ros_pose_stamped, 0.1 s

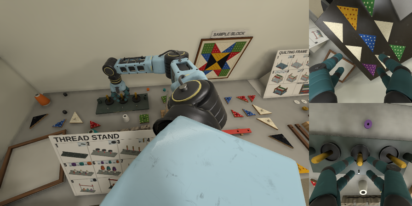R 481 -411 67, 0 0 -100, -79 -61 0, 27, tips 19 -22 131, 19 22 131, -19 22 131, -19 -22 131. L 434 316 313, 0 0 -100, 13 99 0, 80, tips 18 48 131, 19 -48 131, -19 -49 131, -19 48 131. Base. Head -64 52. Camera 87 -67 634, 27 -55 -79, -90 -44 0
right_pose: {position: {x: 0.4814, y: -0.4111, z: 0.0671}, orientation: {x: 0.897, y: -0.443, z: 0.000, w: 0.002}}
right_gripper: {position: 0.0273}
right_thumb: {thumb_x: 0.0189, thumb_y: -0.0215, thumb_z: 0.1307}
right_index: {index_x: 0.0186, index_y: 0.0220, index_z: 0.1309}
right_middle: {middle_x: -0.0186, middle_y: 0.0216, middle_z: 0.1307}
right_ring: {ring_x: -0.0186, ring_y: -0.0219, ring_z: 0.1305}
left_pose: {position: {x: 0.4343, y: 0.3155, z: 0.3130}, orientation: {x: 0.063, y: 0.998, z: -0.001, w: 0.001}}
left_gripper: {position: 0.0804}
left_thumb: {thumb_x: 0.0181, thumb_y: 0.0482, thumb_z: 0.1308}
left_index: {index_x: 0.0186, index_y: -0.0485, index_z: 0.1309}
left_middle: {middle_x: -0.0186, middle_y: -0.0485, middle_z: 0.1310}
left_ring: {ring_x: -0.0186, ring_y: 0.0484, ring_z: 0.1312}
base: {forward: 0.0000, left: 0.0000, turn_left: 0.000}
head: {pan: -1.111, tilt: 0.910}

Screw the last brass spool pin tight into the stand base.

right_pose: {position: {x: 0.4766, y: -0.4175, z: 0.0674}, orientation: {x: 0.969, y: -0.247, z: 0.000, w: 0.002}}
right_gripper: {position: 0.0274}
right_thumb: {thumb_x: 0.0189, thumb_y: -0.0216, thumb_z: 0.1307}
right_index: {index_x: 0.0186, index_y: 0.0221, index_z: 0.1308}
right_middle: {middle_x: -0.0186, middle_y: 0.0217, middle_z: 0.1306}
right_ring: {ring_x: -0.0186, ring_y: -0.0220, ring_z: 0.1305}
left_pose: {position: {x: 0.4341, y: 0.3156, z: 0.3130}, orientation: {x: 0.063, y: 0.998, z: -0.001, w: 0.001}}
left_gripper: {position: 0.0810}
left_thumb: {thumb_x: 0.0182, thumb_y: 0.0484, thumb_z: 0.1308}
left_index: {index_x: 0.0186, index_y: -0.0484, index_z: 0.1309}
left_middle: {middle_x: -0.0186, middle_y: -0.0485, middle_z: 0.1309}
left_ring: {ring_x: -0.0186, ring_y: 0.0484, ring_z: 0.1311}
base: {forward: -0.0001, left: 0.0000, turn_left: 0.000}
